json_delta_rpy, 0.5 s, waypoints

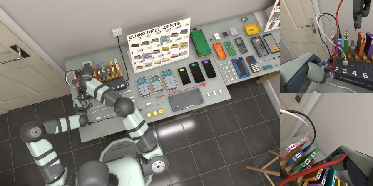R 668 15 199, 4 1 -100, 100 0 4, 0, tips 6 38 104, 15 35 103, 5 38 55, -8 35 50. L 523 92 109, 41 -43 -80, -72 -69 -1, 5, tips 14 -26 105, 14 -50 106, 6 -38 53, -9 -36 47. Base. Camera 176 -142 1253, 25 -9 -96, -28 -96 2

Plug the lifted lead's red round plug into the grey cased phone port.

{"right": {"position": {"x": -108.6, "y": -62.9, "z": -4.9}, "rotation": {"roll": 1.7, "pitch": 2.4, "yaw": 0.1}, "thumb": {"thumb_x": 6.1, "thumb_y": 7.0, "thumb_z": -1.0}, "index": {"index_x": 0.1, "index_y": -1.9, "index_z": -0.4}, "middle": {"middle_x": 0.0, "middle_y": -0.9, "middle_z": 1.9}, "ring": {"ring_x": 0.0, "ring_y": -0.2, "ring_z": -0.5}}, "left": {"position": {"x": -41.3, "y": 4.5, "z": 66.6}, "rotation": {"roll": 14.2, "pitch": 12.5, "yaw": -16.5}, "grip": 0.00, "thumb": {"thumb_x": 0.5, "thumb_y": -9.0, "thumb_z": -2.3}, "index": {"index_x": 1.2, "index_y": 9.3, "index_z": -3.0}, "middle": {"middle_x": 0.0, "middle_y": 0.0, "middle_z": -0.1}, "ring": {"ring_x": 0.0, "ring_y": 0.0, "ring_z": -0.1}}}
